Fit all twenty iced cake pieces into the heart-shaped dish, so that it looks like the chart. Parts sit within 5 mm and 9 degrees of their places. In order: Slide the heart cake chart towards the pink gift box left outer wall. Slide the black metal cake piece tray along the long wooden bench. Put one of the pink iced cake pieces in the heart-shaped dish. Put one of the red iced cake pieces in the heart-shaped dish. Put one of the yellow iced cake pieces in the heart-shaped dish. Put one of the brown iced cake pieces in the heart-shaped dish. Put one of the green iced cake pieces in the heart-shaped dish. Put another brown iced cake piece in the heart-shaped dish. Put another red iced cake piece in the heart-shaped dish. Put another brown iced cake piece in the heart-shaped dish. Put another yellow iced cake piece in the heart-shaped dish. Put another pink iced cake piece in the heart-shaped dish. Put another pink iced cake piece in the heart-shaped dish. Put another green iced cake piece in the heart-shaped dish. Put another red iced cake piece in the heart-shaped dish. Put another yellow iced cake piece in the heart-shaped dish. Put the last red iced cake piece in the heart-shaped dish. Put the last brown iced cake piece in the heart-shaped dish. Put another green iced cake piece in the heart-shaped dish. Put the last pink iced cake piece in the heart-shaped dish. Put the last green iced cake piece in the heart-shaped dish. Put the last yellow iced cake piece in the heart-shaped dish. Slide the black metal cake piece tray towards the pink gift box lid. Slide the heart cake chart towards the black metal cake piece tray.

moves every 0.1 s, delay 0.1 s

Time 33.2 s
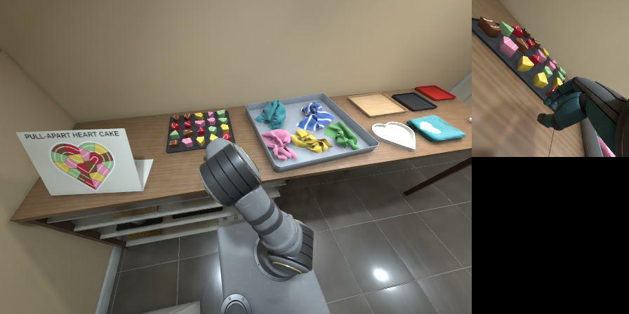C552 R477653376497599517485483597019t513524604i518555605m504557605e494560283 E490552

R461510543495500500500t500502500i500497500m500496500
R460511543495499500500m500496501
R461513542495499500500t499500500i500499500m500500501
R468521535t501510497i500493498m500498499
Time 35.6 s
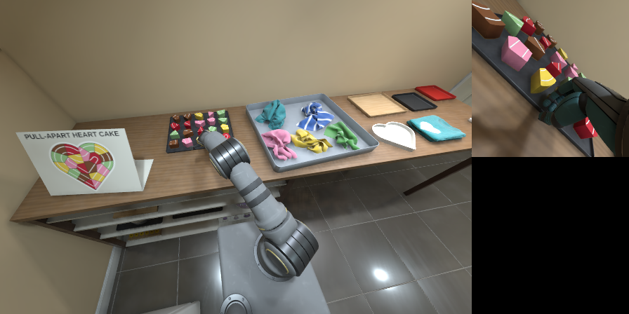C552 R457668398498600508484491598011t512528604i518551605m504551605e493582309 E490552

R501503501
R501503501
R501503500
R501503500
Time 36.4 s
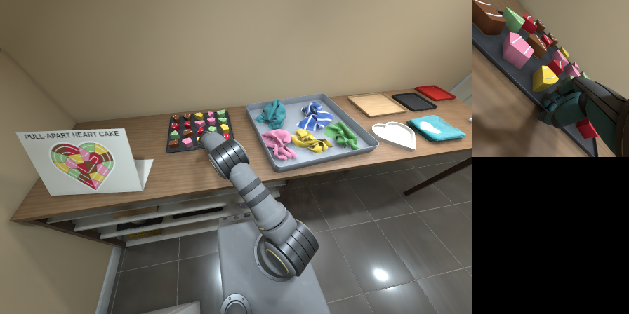C552 R457671398498600508484491598011t512528604i518551605m504551605e493583309 E490552

hold
R501500500
hold
hold
R501501499
hold
hold
R501500500
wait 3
Ri500499500
hold
Rt500501500m500501500
Rt501505499i500497499m500499500
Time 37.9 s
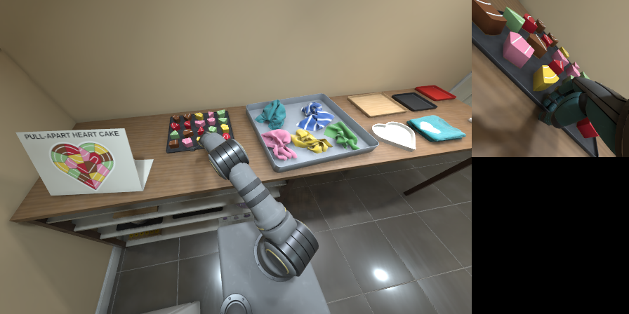C552 R457671398498600508484491598012t512528604i518552605m504551605e493583309 E490552

Rt501509497i500495498m500498499
Rt501513496i499492498m500496499
Rt501513495i499492497m500496498
Rt501509497m500497499
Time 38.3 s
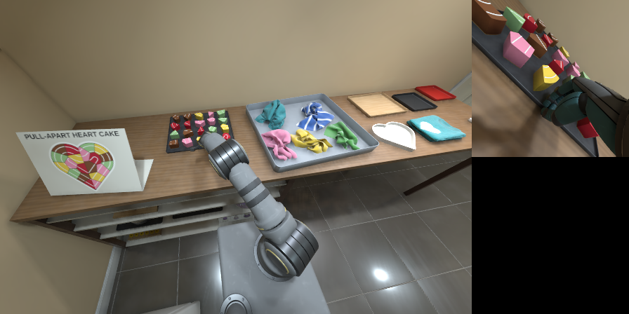C552 R458671398498600508484491598000t513536602i517548604m504549604e493583309 E490552

R501499500i500492497m500497499
hold
Rm500497499
Rt501509496
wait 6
R501498500
R501498499
hold
R501499498
R502499496
R503499495
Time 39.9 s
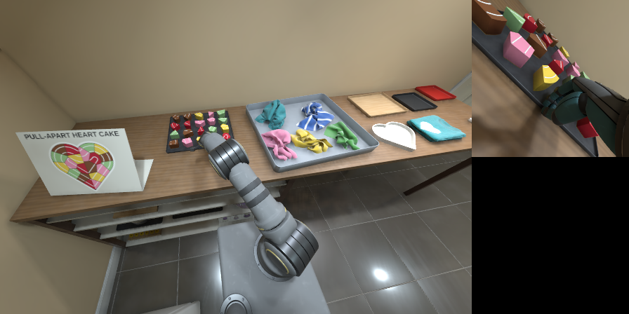C552 R458671397498600508484491598000t513537602i518548604m503549604e493583309 E490552

R503498494t501508497i499491497m500496499
R504499494
R504499494
R504499493
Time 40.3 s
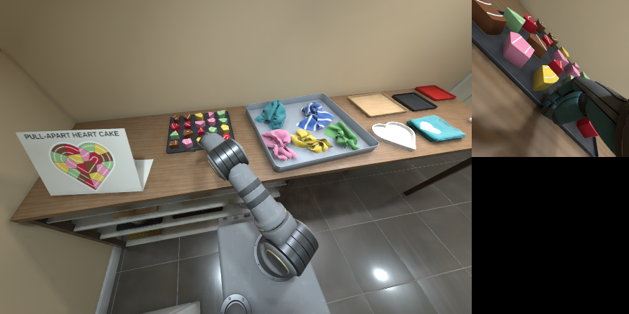C552 R458671396498600508484491598000t513538602i517548605m503549605e492582308 E490552

R503499493m501495498
R503499493t500508497
R503499493
R504499493
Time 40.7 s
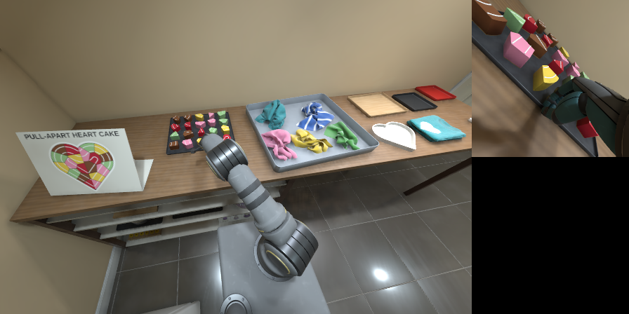C552 R459671394498600508484491598000t513538602i517548605m504549605e492581306 E490552

R503499493
R503499493
R503499494
hold
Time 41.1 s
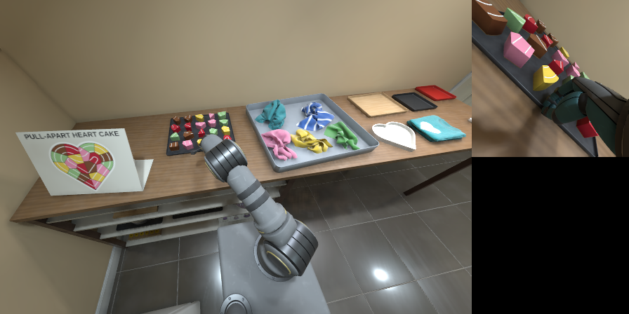C552 R459670392498600508484491598000t513538602i517548605m504549605e491580305 E490552

hold
hold
R502499497
R503499495
R504499491
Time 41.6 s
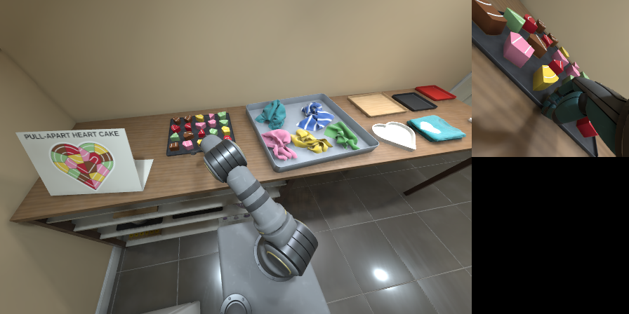C552 R459670392498600508484491598000t513538602i517548605m504549605e491579304 E490552

R505499487
R507499484t501507497i500490496
R508499481
R508499480
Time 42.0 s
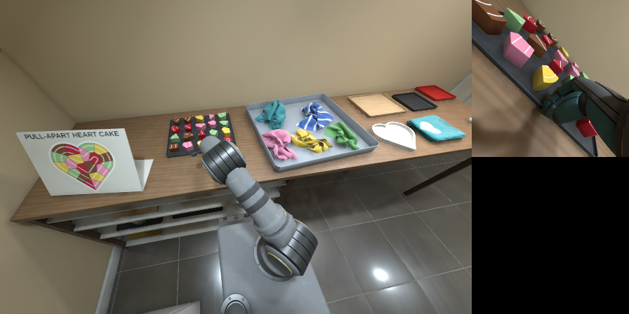C552 R460670389498600508484491598000t513538602i518548605m504549605e490577302 E490552

R508499479
R508499479
R509499479
R509499479
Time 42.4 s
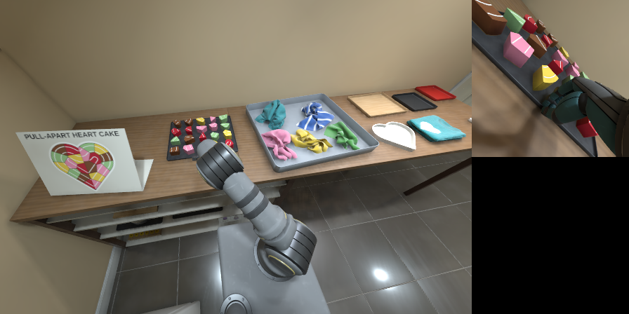C552 R462670383498600509484491598000t514538602i518548605m504549605e488575297 E490552

R509499479
R508499479
R508500479
R508499479
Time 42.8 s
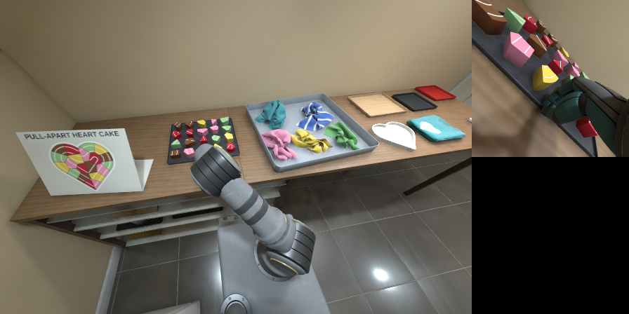C552 R465670376498600509484491598000t514538602i518548605m504549605e486572292 E490552

R508500479
R508500479
R508500480
R508499480
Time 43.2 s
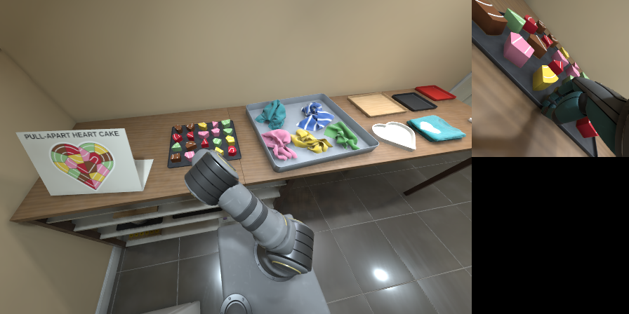C552 R467670370498600509484491598000t514538602i518548605m504549605e485571287 E490552

R508499480
R509499479
R508499479
R508500479
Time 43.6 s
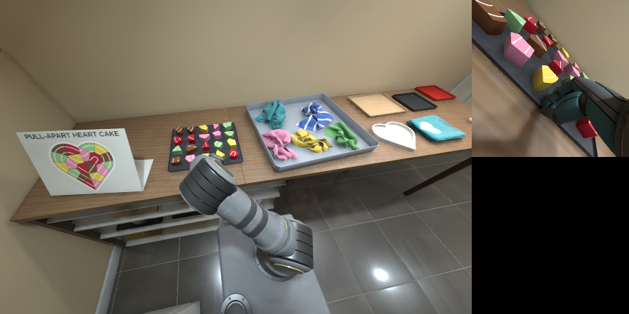C552 R469670364498600509484491598000t514538602i518548605m504549605e484569282 E490552

R508499480i499490496m500494497
R508500480
R508499480
R508499479
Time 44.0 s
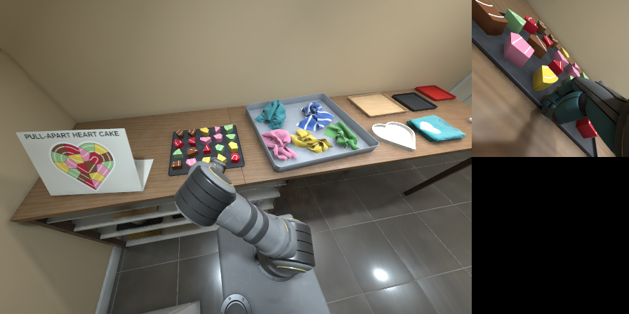C552 R471670358498600509484491598000t514538602i518548605m504548605e483568277 E490552

R508499479
R508501478t500504498i499494498m499498499
R508502479t500499501i499499500m499500501
R508502480t501500500i500498499m500499500
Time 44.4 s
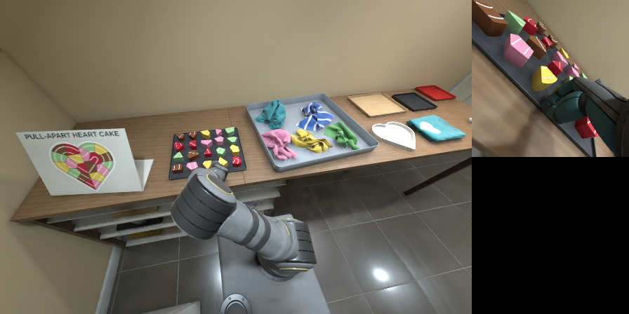C552 R473669352497600509484491598000t513541601i518545604m504547604e483566271 E490552

R501500501500500500500t501502500i500496499
Rt501503499i500495498m500497499
Rt501504498i499495498m500497499
Rt501507497i499495498m500497499
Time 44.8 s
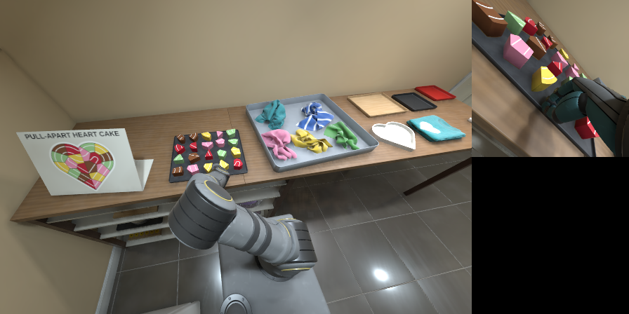C552 R473669350498600509484491598000t513539602i518544604m504546604e483566269 E490552

Rt502510496i500495498
Ri500495498
Ri500496498
R499498503t502508497i500497499
R499496503t502509496i500496499
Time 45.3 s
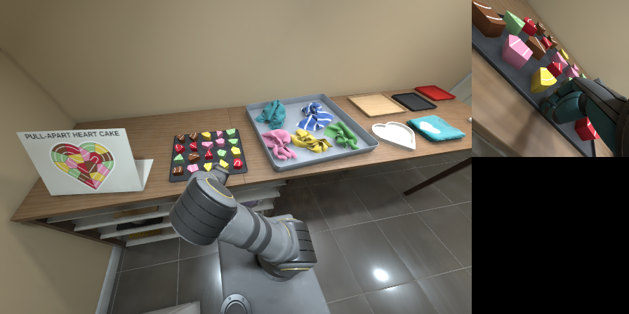C552 R473669350498600509484491598000t513538603i517542603m504544603e483566270 E490552

R499489503t501507497i500498499m500499500
R500482502t501500500i500501500m500502501
R501477501t500491502i500505501m500505501
R501474500m500504501
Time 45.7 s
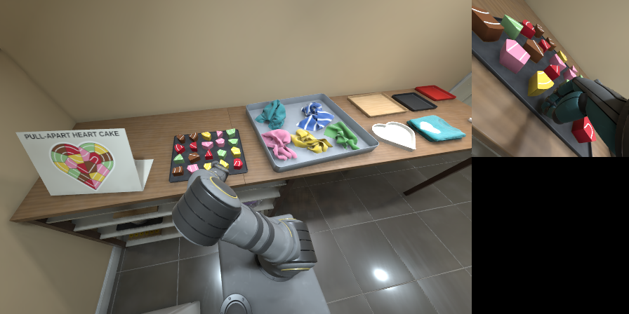C552 R473666350497600509484491598000t513538602i518544604m504546604e485564269 E490552

R501477500t500492502i500505501m500504501
R500482501
R501488501
hold
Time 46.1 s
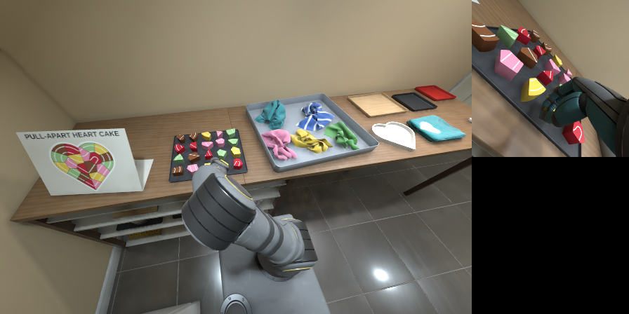C552 R473659350497600509484491598008t513530604i518550605m504550605e491559268 E490552

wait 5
R500500501
hold
hold
R501500501
hold
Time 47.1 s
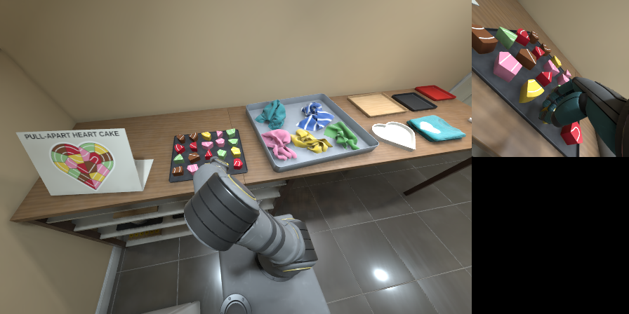C552 R473658351497600509484491598008t512529604i518550605m504550605e492558267 E490552

hold
R498497501t500498500i500501500m500501500
R494492502499499500500t500497500i500503500m500502500
R486483504499498500500t500495500i500504500m500504500
R479475505498496499500t500497500i500502500m500502500
R472467507497495499500t500493500i500507500m500507500
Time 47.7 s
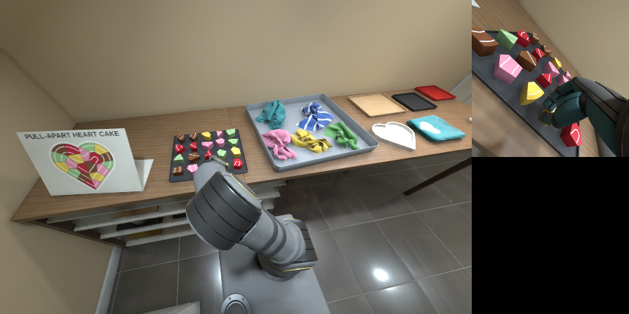C552 R471656351497600508483491598013t512526604i518552605m504552605e493558267 E490552

R467460508497495499500t500498500i500503500m500503500
R464456509497494499500t500493500i500507500m500507500
R463454509497494499500t500498500i500502500m500502500
R462454509497494499500t500493500i500507500m500507500
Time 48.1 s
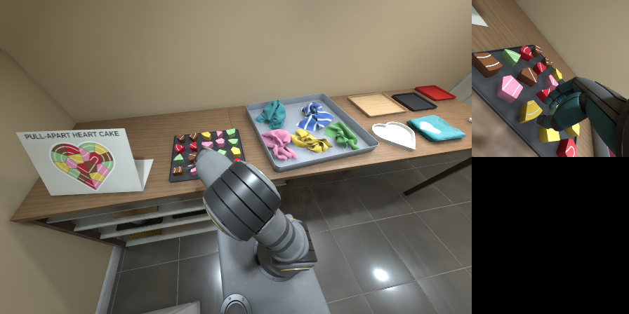C552 R462646353498600505478494597024t512521605i518558605m504558605e499554270 E490552

R463455509497494499500t501498500i500502500m500502500
R465457508497494500500t501493500i500506500m500506500
R469462507497495500500t500498500i500501500m500501500
R476470506497496500500t500493500i500506500m500506500
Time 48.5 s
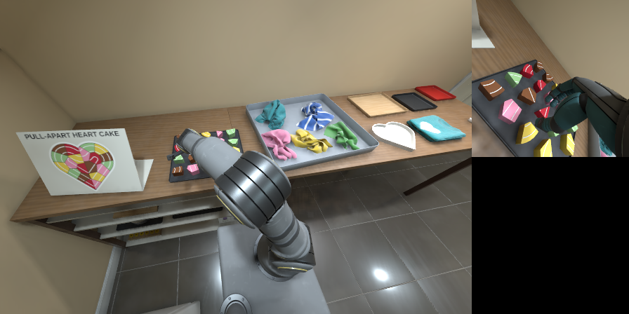C552 R450632356500600502472498596034t513516605i518563605m504563605e502553273 E490552

R483479504498497500500t500492500i500508500m500508500
R491488503
hold
R499497501t500498500
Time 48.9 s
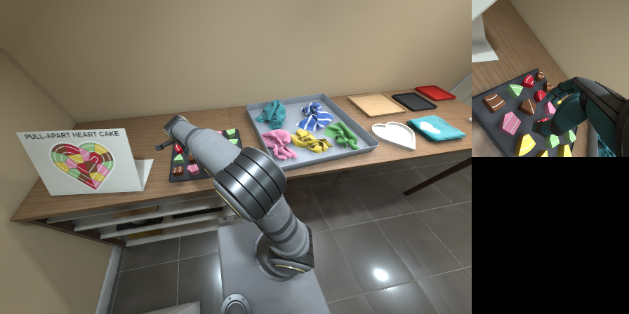C552 R444624357500600500469500595050t513508605i518571605m503571605e502554275 E490552

hold
hold
hold
R501500501
R501504501e501504501
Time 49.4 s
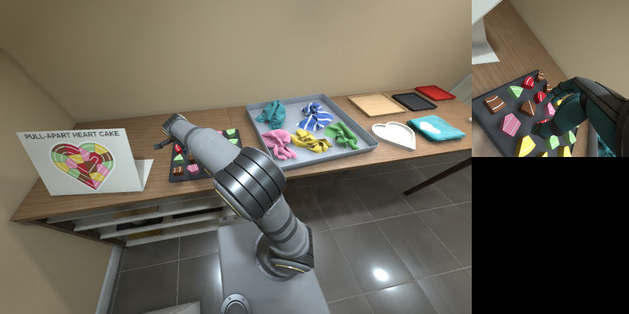C552 R443624357500600500468500595053t513506605i518572605m503572605e502554275 E490552

R501511501e501511501
R502521500e500520501
R501530500e499526500
R501534500e498529500
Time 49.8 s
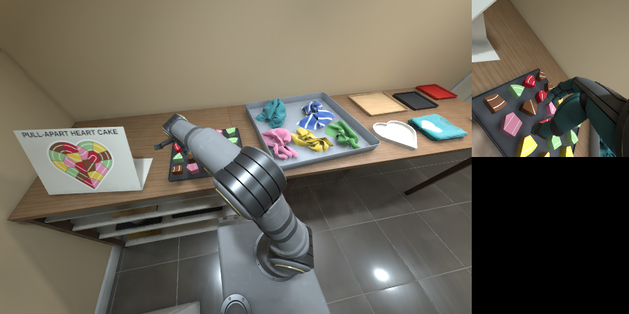C552 R443624357500600500468500595053t513506605i518572605m503572605e502553275 E490552

R501532500e498530500
R501531501e499530500
R501529501e500530500
R501530501e500530501
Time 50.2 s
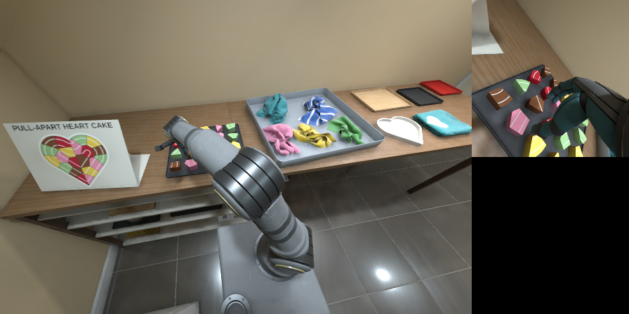C552 R443625357500600500468500595053t513506605i518572605m503572605e501553275 E490552

R501529501e500530500
R501526500e501529500
R501520500e502526499
Re502518500
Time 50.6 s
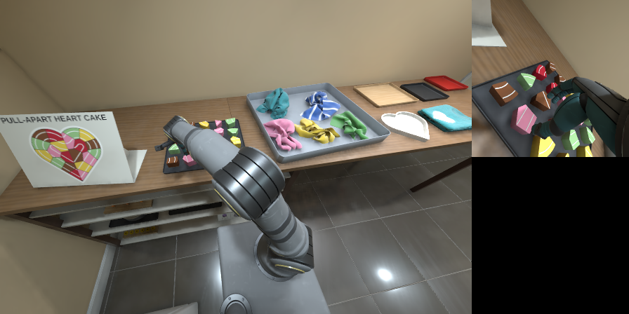C552 R443625357500600500468500595053t513506605i518572605m503572605e501553275 E490552

hold
hold
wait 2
R501502501
R501505501
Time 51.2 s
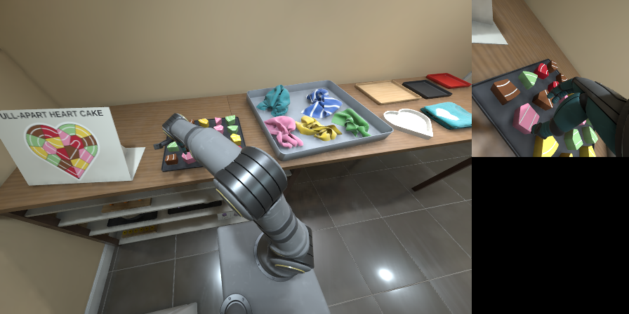C552 R443624357500600500468500595053t513506605i518572605m503572605e502553275 E490552

R501510501
R501516501
R501521501
R501525501
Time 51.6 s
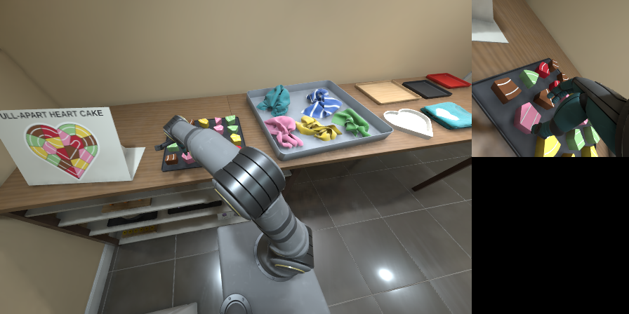C552 R443626357500600500468500595053t513506605i518572605m503572605e501554276 E490552

R501527501
R501528501
R501526501
R501523501
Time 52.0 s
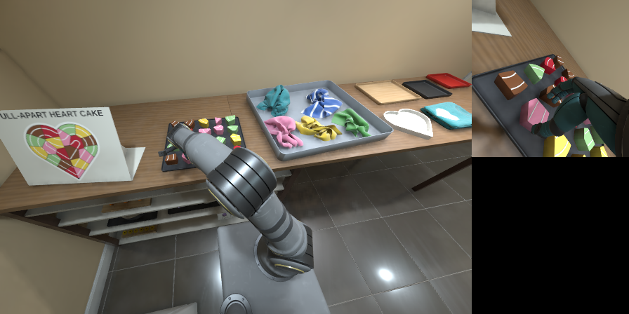C552 R443634358500600500468500595053t513506605i518572605m503572605e498556277 E490552

R501518501
R501512500
R501507500
hold
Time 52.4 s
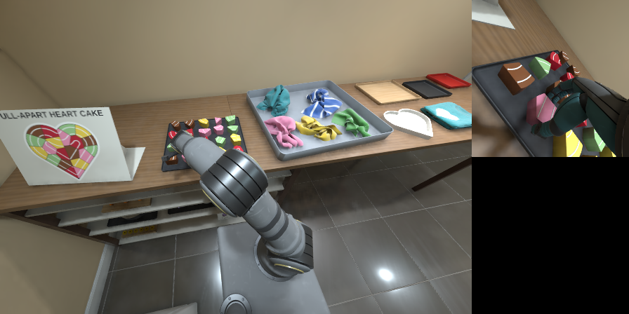C552 R443640358500600500468500595053t513506605i518572605m503572605e496557278 E490552

hold
hold
hold
Rt500505500i500494500m500495500
hold
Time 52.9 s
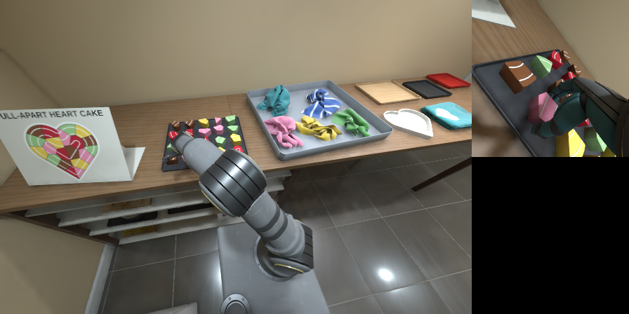C552 R443641358500600500468500595053t513506605i518572605m503572605e496558278 E490552

Ri500495500m500495500
Rt500504500i500495500m500495500
Rt500504500i500495500m500495500
Rt500499500i499500500m500495500
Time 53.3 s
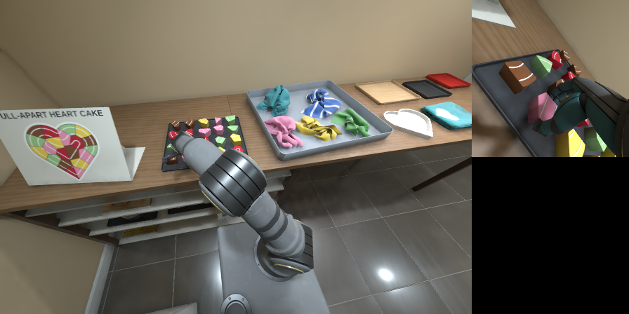C552 R443641358500600500468500595042t513511605i518566605m504565605e496558278 E490552

Ri500501500m500495500
Rt500504500i500498500m500500499
Rt500508499i500496499m500500499
hold
Ri500496500m500498500
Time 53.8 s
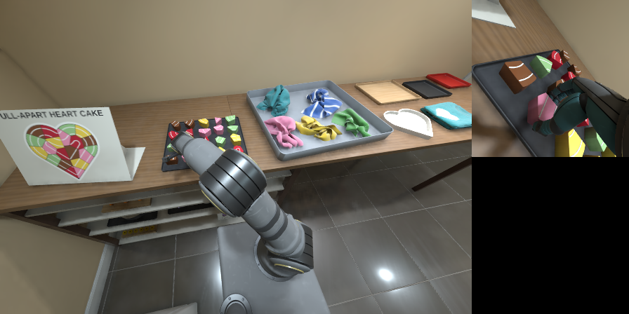C552 R443641358500600500468500595041t513511605i518565605m503564605e496558278 E490552

hold
Rt500505500
R501497501
R501492500
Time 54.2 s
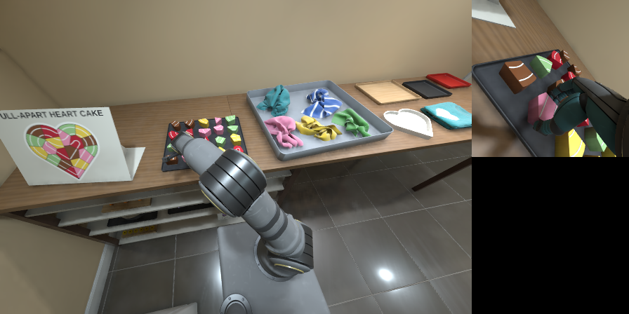C552 R443641358500600500468500595040t513512604i518565606m503564605e496558278 E490552

R501481501
R501468501
R505460503500504499500
R510458505500510500500
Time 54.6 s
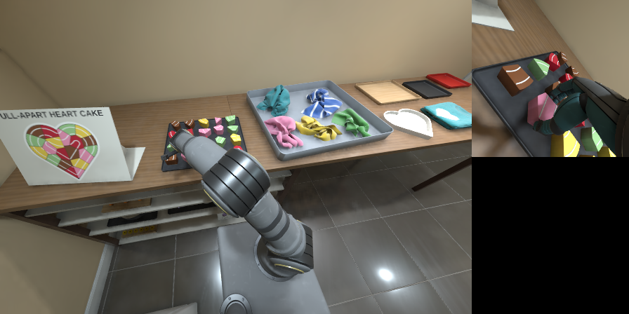C552 R443637358500600500468500595040t512511605i518564606m503564605e497556277 E490552

R516464507500517500500
R519472508500521500500
R521479509500523500500
R522482509500524499500
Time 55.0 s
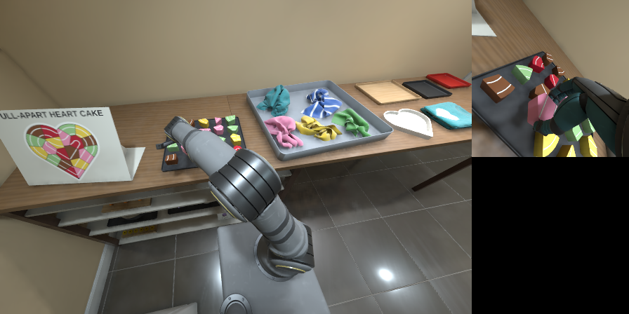C552 R447625359499600500481500598040t512511605i518564606m503564605e500554275 E490552

R522484510500525500500
R522484510500525499500
R522484510500524500500
R522484509500524500500
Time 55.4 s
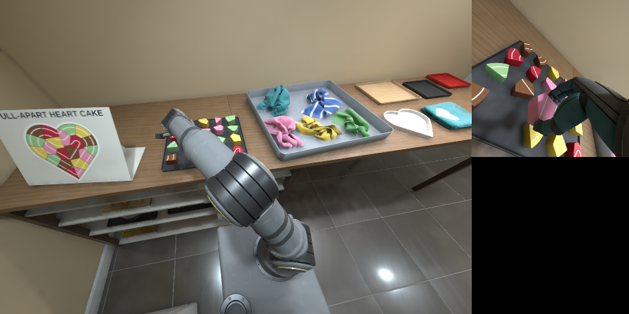C552 R453620362500600500507500600040t512511605i518564606m503564605e499555274 E490552

R522484509500524500500
R523484509500524499500
R523484510500524499500
R523485509500525500500
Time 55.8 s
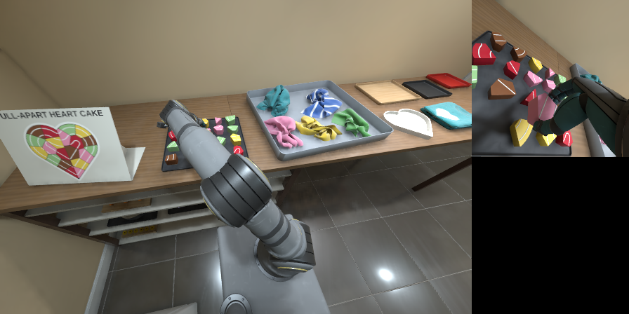C552 R460615365500600500532500595040t512511605i518564606m503564605e497556274 E490552

R521486509500524500500
R520486508500522500500
R517488508500518499500
R513491506500513500500
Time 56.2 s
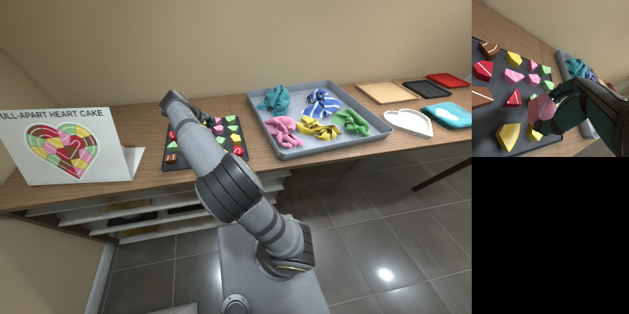C552 R466611367500600500555500584040t512511605i518564606m503564605e494558276 E490552

R508495504500509500500
R505497502
hold
hold
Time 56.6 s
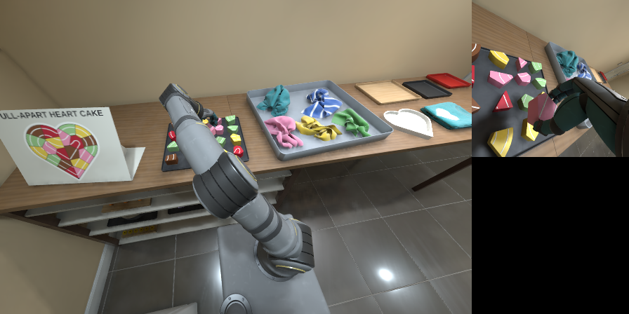C552 R469609369500600500565500576040t512511605i518564606m503564605e493560278 E490552

Rt501506499
hold
hold
B500499500
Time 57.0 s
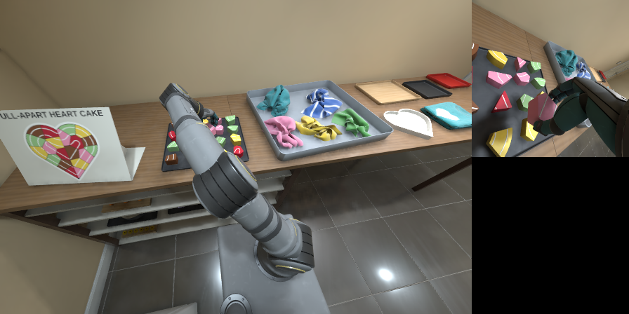C552 R470609369500600500565500576040t513512604i518564606m503564605e493560278 E490552

B500494500
B501488500
B502481500
B502474500
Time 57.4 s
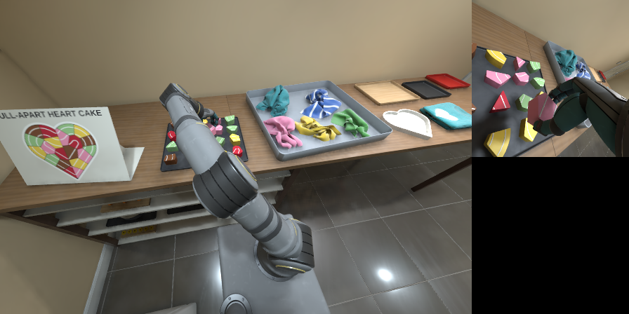C552 R470609369500600500565500576040t513512604i518565606m503564605e493560278 E490552

B502467500
B503461500
B504456500
B504450500
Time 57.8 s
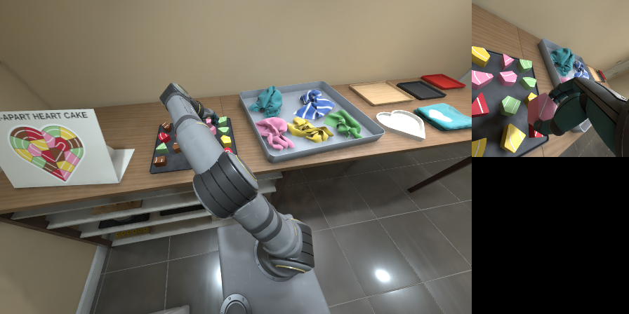C552 R470609369500600500565500576040t513512604i518565606m503564605e493560278 E490552

B504445500
B504440500
B505436500
B505432500
